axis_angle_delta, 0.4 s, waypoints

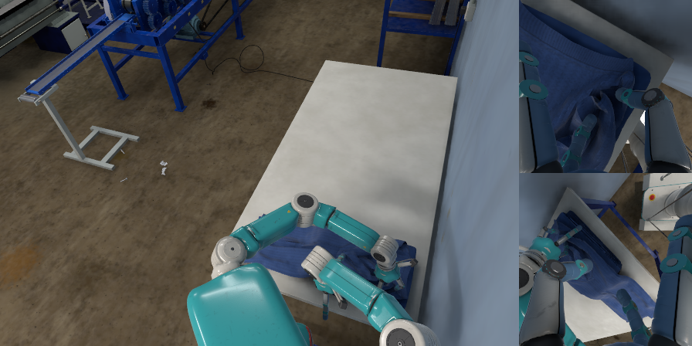R 298 77 317, 28 4 -96, -64 75 -16, 45, tips 0 -29 123, 93 0 111, 0 29 123, -96 0 109. L 536 88 100, 14 -15 -98, 39 -90 20, 37, tips 0 26 123, 95 0 109, 0 -25 123, -96 0 108. Base. Camera -13 -364 1425, 20 65 -74, 91 -40 -11

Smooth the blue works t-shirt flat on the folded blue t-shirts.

right position: 0.0 0.0 0.0; gripper: 4.5; thumb: 0.0 0.0 0.0; index: 0.3 0.0 -0.3; middle: 0.0 0.1 -0.1; ring: 0.1 0.0 0.0
left position: 0.0 0.0 -1.8; rotation: -0.27 -0.78 0.56 0.1; gripper: 3.8; thumb: 0.0 0.0 0.0; index: 0.1 0.0 -0.1; middle: 0.0 -0.1 0.0; ring: 0.1 0.0 0.1
